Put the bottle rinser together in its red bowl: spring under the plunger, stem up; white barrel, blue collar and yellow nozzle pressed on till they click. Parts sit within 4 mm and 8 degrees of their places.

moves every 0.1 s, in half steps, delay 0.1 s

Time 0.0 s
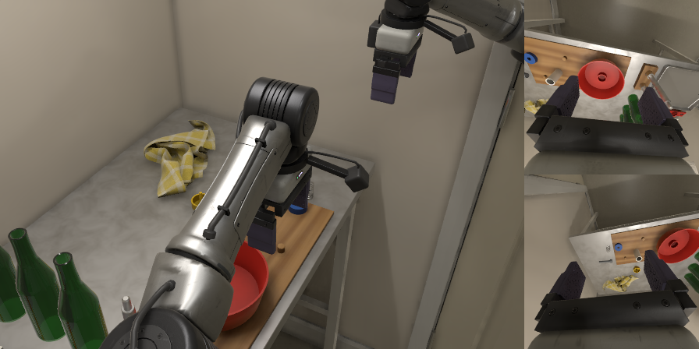C538 R559607450501600500453501412094e631596468 L509628388500600500453500412094e483605315

hold
B500500504
B500500515
B500500530
B500500544
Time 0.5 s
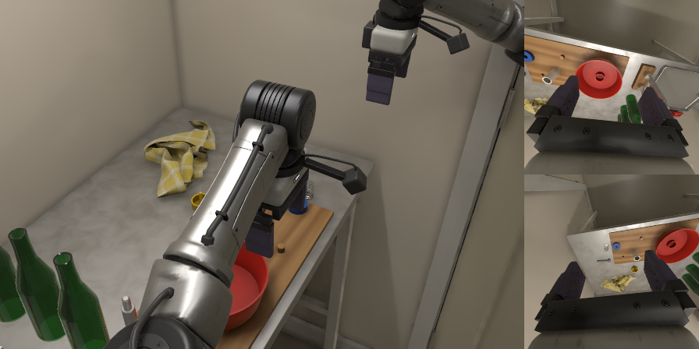C538 R553607449501600500457501410094e624596470 L506628383500600500458501409094e483605309

B500500555
B500500564
B500500570
B500500572
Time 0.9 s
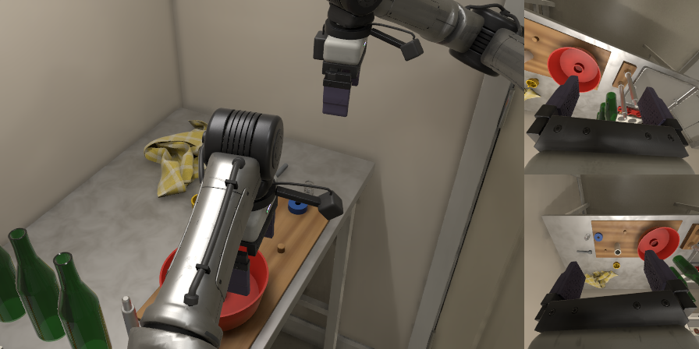C538 R530607438501600500475501403094e595596471 L496627365500600501475501403094e487605288

B500500571
B500500566
B500500559
B500500549
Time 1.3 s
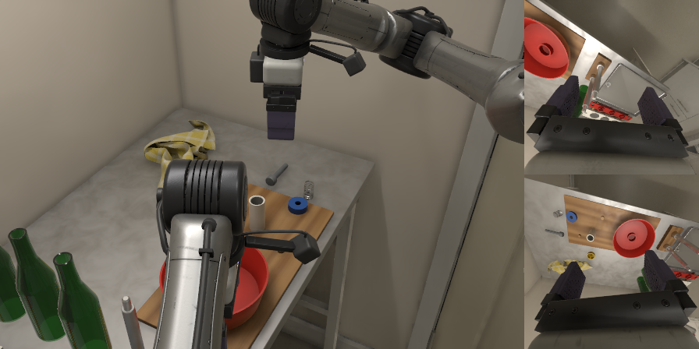C538 R508607421501600501495501400094e565596468 L489627343500600501495501400094e496605266

B500500535
B500500521
hold
hold
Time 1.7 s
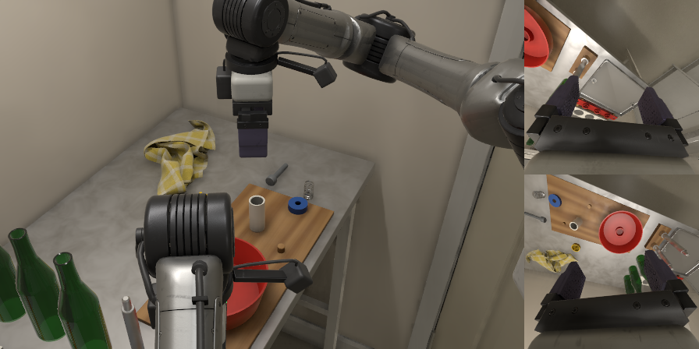C538 R501607414501600501502501400094e554596465 L488627335500600501503501400094e500605258

hold
hold
hold
R501518510500500500460e518488508
R501538526500500500460e542478519
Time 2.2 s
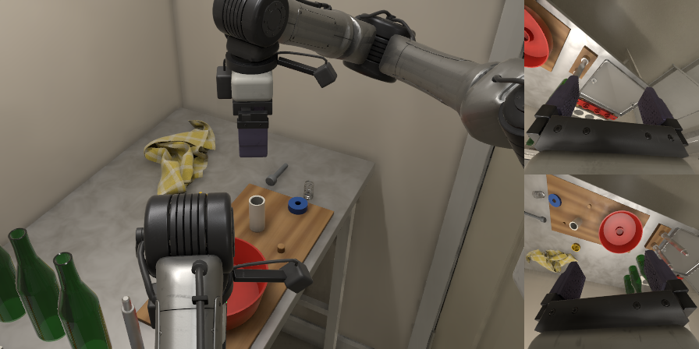C538 R501607415501600501502501400094e556595466 L488628335500600500502500400094e500606259

R502558543500500500460e559474523
R503574553500500500460
R504582557
R503580558500498500500
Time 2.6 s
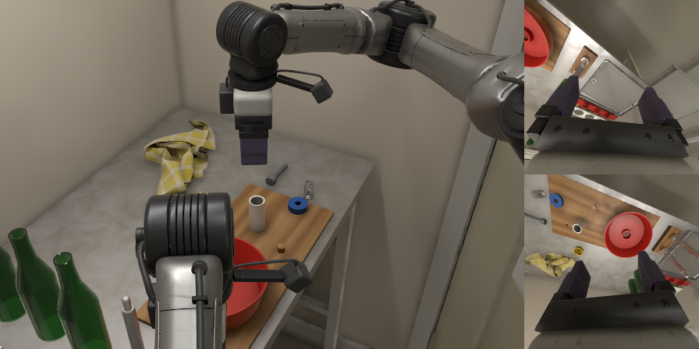C538 R501621424501600501502501400067e569590470 L488628335500600501502501400094e500605259

R501580557
R503580558
R503580558
R501580557
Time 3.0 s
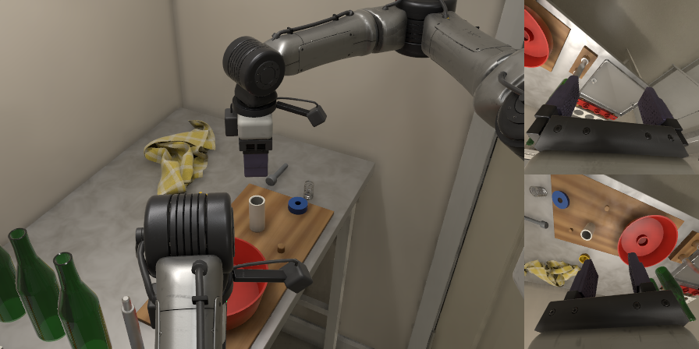C538 R502639437502600501503501400050e575586471 L488628335500600501502501400094e500605259

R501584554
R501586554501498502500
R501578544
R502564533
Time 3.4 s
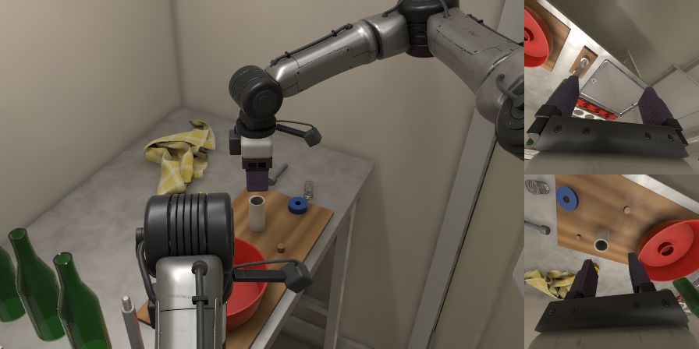C538 R502658449501600501504501400050e576588471 L488628335500600501502501400094e500605259

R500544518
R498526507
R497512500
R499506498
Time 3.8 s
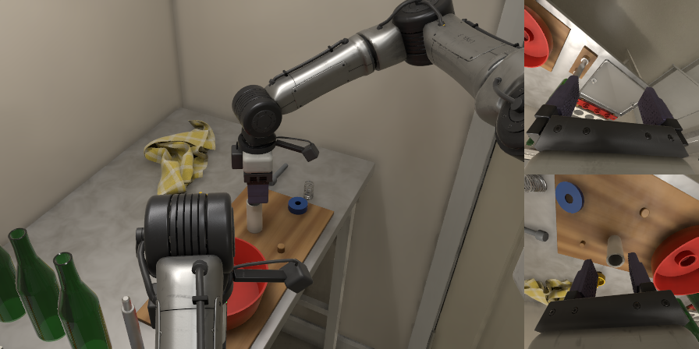C538 R502666452501600501504501400050e575591471 L488628335500600500502500400094e500605259

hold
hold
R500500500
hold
